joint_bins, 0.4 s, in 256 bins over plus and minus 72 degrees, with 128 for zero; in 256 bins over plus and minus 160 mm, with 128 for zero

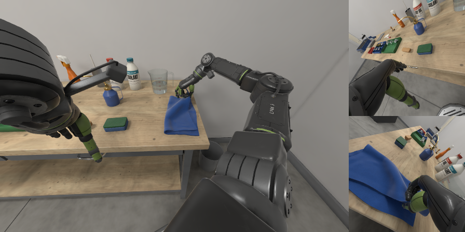R joints -30 99 34 71 129 -77 -63, 428 -533 51, 1 1 -100, 69 73 1, 0, tips 9 30 125, 20 36 95, 5 38 92, -13 84 121, -28 49 109. L joints 128 10 -87 110 -88 93 -80, 357 -55 165, 0 0 -100, -100 0 0, 96, tips 15 12 123, 21 -106 124, 4 -106 125, -13 -107 122, -28 -104 102. Torso joints 314. Head -47 39. Camera 80 -66 394, 53 -57 -63, -73 -68 0

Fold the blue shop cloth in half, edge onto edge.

130 118 128 127 125 126 121 0 128 128 128 128 128 128 128 128 128 128 128 128 128 128 128 128 128 128 128 128 128 128 255 128 128 128 128 128 128 128 128 128 128 128 128 128 128 128 128 128 128
